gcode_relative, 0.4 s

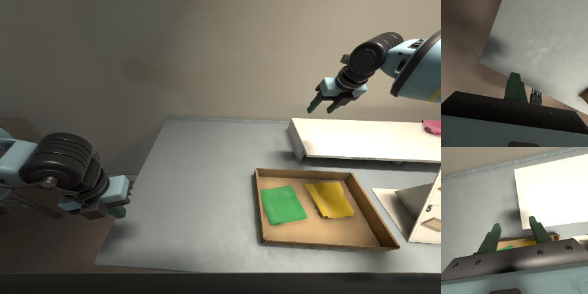R 642 -351 276, 37 0 -93, 0 -100 0, 60. L 322 259 171, -1 0 -100, 22 -98 0, 0. Base. Head 0 46. Camera 163 2 576, 70 0 -72, 0 -100 0

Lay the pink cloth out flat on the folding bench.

M100 (base) -1.8 -37.4 0.1
